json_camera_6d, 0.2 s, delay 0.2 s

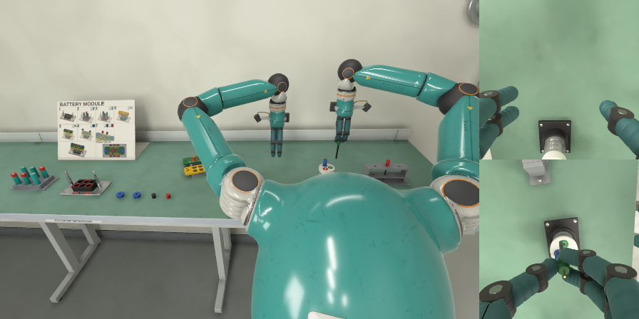R 362 -80 938, 6 86 51, -16 51 -84, 1, tips 0 -9 145, 12 9 146, -12 10 146. L 141 -51 985, 5 86 51, 15 -52 84, 85, tips 0 52 146, 12 -50 146, -12 -50 146. Camera 645, -5 -86 -51
{"right": {"position": [0.362, -0.080, 0.938], "rotation": [0.986, 0.032, -0.162, -0.155, 0.513, -0.844], "gripper": 0.001, "thumb": [0.000, -0.009, 0.145], "index": [0.012, 0.009, 0.146], "middle": [-0.012, 0.010, 0.146]}, "left": {"position": [0.141, -0.051, 0.985], "rotation": [-0.988, -0.030, 0.153, 0.146, -0.515, 0.845], "gripper": 0.085, "thumb": [0.000, 0.052, 0.146], "index": [0.012, -0.050, 0.146], "middle": [-0.012, -0.050, 0.146]}}

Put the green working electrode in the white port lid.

{"right": {"position": [0.347, -0.073, 0.941], "rotation": [0.986, 0.034, -0.161, -0.155, 0.513, -0.844], "gripper": 0.000, "thumb": [0.000, -0.001, 0.142], "index": [0.012, 0.003, 0.144], "middle": [-0.012, 0.003, 0.143]}, "left": {"position": [0.142, -0.051, 0.985], "rotation": [-0.988, -0.030, 0.153, 0.146, -0.515, 0.845], "gripper": 0.085, "thumb": [0.000, 0.052, 0.145], "index": [0.012, -0.051, 0.146], "middle": [-0.012, -0.051, 0.146]}}
